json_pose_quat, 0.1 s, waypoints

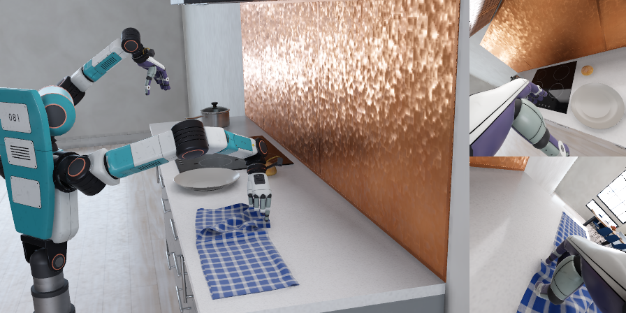R 423 -599 944, 0 1 -100, -77 -64 0, 21, tips 15 19 122, 15 75 123, 6 36 87, -9 31 79, -18 32 70. L 561 -54 1314, 0 0 -100, -100 0 0, 93, tips 15 10 122, 21 -103 119, 4 -105 123, -13 -106 119, -28 -102 98. Camera -1073 -1524 1615, 79 55 -26, 56 -83 -5
{"right": {"position": [0.423, -0.599, 0.944], "rotation": [0.004, -0.906, 0.424, 0.003], "gripper": 0.021, "thumb": [0.015, 0.019, 0.122], "index": [0.015, 0.075, 0.123], "middle": [0.006, 0.036, 0.087], "ring": [-0.009, 0.031, 0.079], "little": [-0.018, 0.032, 0.070]}, "left": {"position": [0.561, -0.054, 1.314], "rotation": [0.000, 0.707, -0.707, 0.000], "gripper": 0.093, "thumb": [0.015, 0.010, 0.122], "index": [0.021, -0.103, 0.119], "middle": [0.004, -0.105, 0.123], "ring": [-0.013, -0.106, 0.119], "little": [-0.028, -0.102, 0.098]}}

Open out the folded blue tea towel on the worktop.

{"right": {"position": [0.424, -0.599, 0.933], "rotation": [0.003, -0.911, 0.412, 0.003], "gripper": 0.022, "thumb": [0.015, 0.020, 0.122], "ring": [-0.009, 0.032, 0.078]}, "left": {"position": [0.560, -0.054, 1.314]}}
